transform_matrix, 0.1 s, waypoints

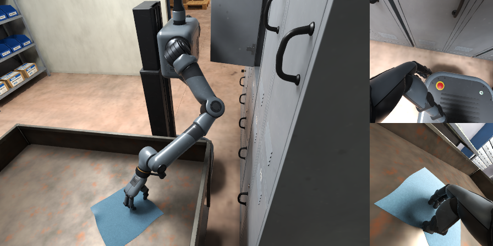R -33 -671 613, 0 0 -100, -59 -80 0, 45, tips 17 16 123, 26 78 125, 6 77 125, -13 41 67. L 153 178 442, -32 -65 -69, -65 -38 66, 96, tips 17 13 122, 29 -106 123, 6 -107 125, -18 -107 121. Camera 328 -1198 1501, -18 77 -62, 98 19 -6
right matrix: 0.805 -0.593 0.002 -0.033 -0.593 -0.805 -0.005 -0.671 0.004 0.003 -1.000 0.613; gripper: 0.045; thumb: 0.017 0.016 0.123; index: 0.026 0.078 0.125; middle: 0.006 0.077 0.125; ring: -0.013 0.041 0.067
left matrix: 0.688 -0.653 -0.317 0.153 -0.659 -0.379 -0.650 0.178 0.304 0.655 -0.691 0.442; gripper: 0.096; thumb: 0.017 0.013 0.122; index: 0.029 -0.106 0.123; middle: 0.006 -0.107 0.125; ring: -0.018 -0.107 0.121

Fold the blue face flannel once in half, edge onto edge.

right matrix: 0.807 -0.591 -0.007 -0.023 -0.591 -0.807 -0.009 -0.659 -0.001 0.012 -1.000 0.608; gripper: 0.029; thumb: 0.017 0.026 0.123; index: 0.025 0.071 0.125; middle: 0.006 0.066 0.125
left matrix: 0.688 -0.653 -0.317 0.153 -0.659 -0.380 -0.649 0.177 0.304 0.655 -0.692 0.442
